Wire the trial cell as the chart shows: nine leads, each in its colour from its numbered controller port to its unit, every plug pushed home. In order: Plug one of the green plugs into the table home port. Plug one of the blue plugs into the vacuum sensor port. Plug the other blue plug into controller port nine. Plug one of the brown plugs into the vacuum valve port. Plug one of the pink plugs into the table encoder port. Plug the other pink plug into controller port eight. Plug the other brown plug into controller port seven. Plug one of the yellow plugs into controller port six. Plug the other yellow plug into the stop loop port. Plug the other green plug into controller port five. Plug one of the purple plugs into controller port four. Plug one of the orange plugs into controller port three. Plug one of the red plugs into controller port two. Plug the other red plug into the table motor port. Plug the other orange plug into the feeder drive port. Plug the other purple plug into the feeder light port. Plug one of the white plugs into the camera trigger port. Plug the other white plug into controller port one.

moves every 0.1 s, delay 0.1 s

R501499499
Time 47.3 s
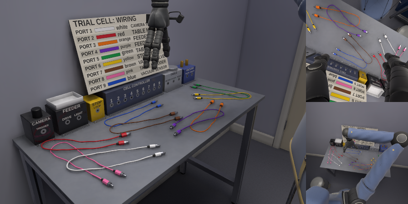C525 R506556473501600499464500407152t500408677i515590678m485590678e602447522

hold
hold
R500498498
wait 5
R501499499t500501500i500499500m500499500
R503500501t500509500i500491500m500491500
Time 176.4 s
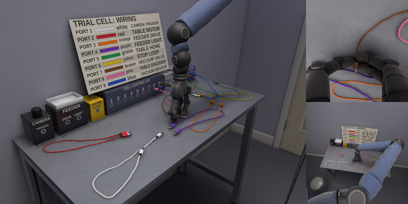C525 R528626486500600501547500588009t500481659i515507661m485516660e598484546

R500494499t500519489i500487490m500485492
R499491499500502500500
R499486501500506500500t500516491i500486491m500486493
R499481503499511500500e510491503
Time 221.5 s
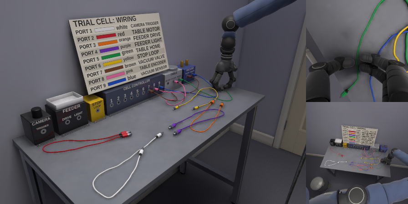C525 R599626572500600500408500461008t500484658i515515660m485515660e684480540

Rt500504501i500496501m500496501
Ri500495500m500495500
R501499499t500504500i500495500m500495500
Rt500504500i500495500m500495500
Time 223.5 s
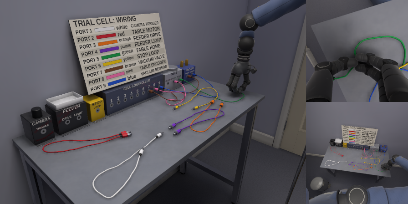C525 R617624552499600501413500450000t500491659i515505660m485505660e703473530

R509503489500498500500
R505502493
R503500496
R501499498
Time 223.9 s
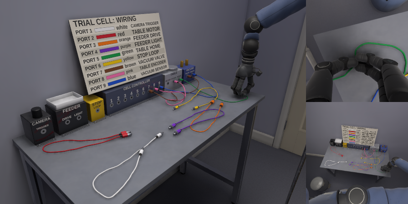C525 R620625549500600501414500449000t500491659i515505660m485505660e705472529

hold
hold
hold
R499495498500498500500
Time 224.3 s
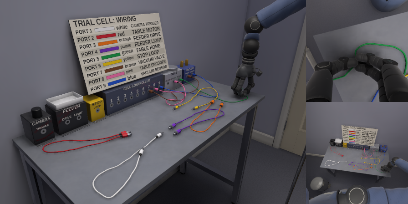C525 R620625549499600500414500449000t500491659i515505660m485505660e705472529

R498491496500495500500
R496489494500492500500
R494490493500489499500
R492494492500486499500e496504503
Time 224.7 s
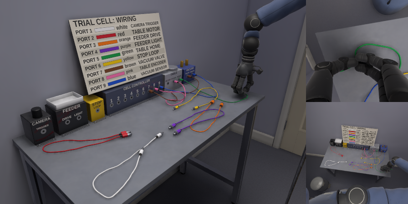C525 R618622547500600500421500439000t500491659i515505660m485505660e705472529

R490498491500484500500
R490502490500483500500
R492505490500483500500
R492505492500485500500
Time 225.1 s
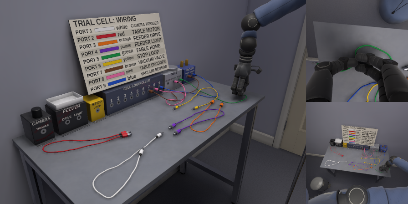C525 R614623543500600500439500421000t500491659i515505660m485505660e702473531

R493505493500488500500
R495504494500491500500
R498502496500494500500
R499499497
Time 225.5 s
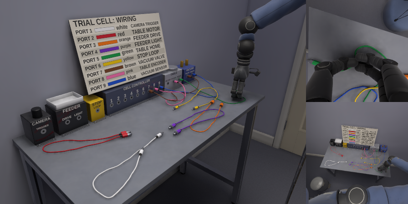C525 R611625541500600500451500413000t500491659i515505660m485505660e699474533

R500498498
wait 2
Rt500506496i500496497m500496497
R500497499t500499498i500503499m500503499
Rt500491499i500511500m500511500
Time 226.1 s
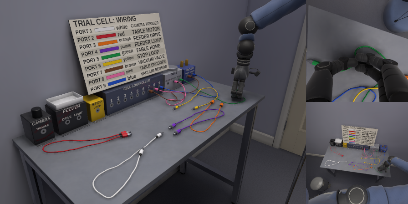C525 R611625541500600500451500413000t500491659i515505660m485505660e699474533

R501497499t500488500i500513500m500514500
R501497500i500511501
R501495500
R502493501i500502500
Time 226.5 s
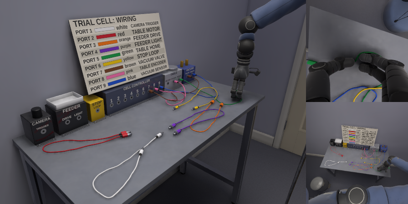C525 R611624541500600500451500413015t500480659i515518660m485518660e699474532

R502491501
R501491500500499500500
R498491499
R492486496500496500500
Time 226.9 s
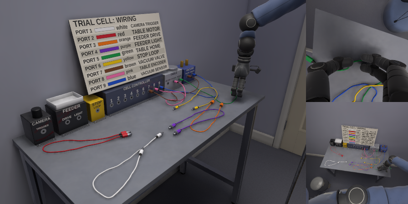C525 R612621542500600500452500412017t500479659i515519660m485519660e701473532

R485480492500493500500e499505501
R474476488500488500500
R463475484500482500500
R454479480500478499500
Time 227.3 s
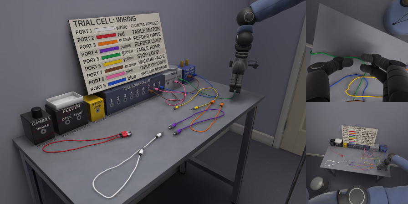C525 R603613538499600500465500406017t500479659i515519660m485519660e697475534

R447485477500475499500
R444491476500474499500
R444495475500474499500
R445498475500473500500
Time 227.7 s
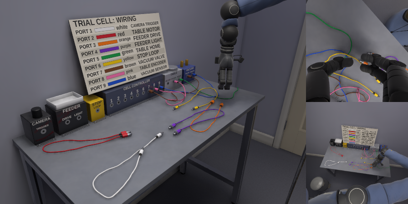C525 R580607529500600500503500400017t500479659i515519660m485519660e675481543

R445498475500473500500
R445498474500473500500
R445499475500474500500
R445500476500475500500e440510507
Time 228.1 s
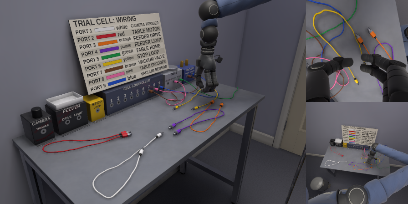C525 R555607518500600500543500410017t500479659i515519660m485519660e649488549

R447502476500477500500e440508504
R452504478501481501500
R460507482501486501500
R471507486500491500500
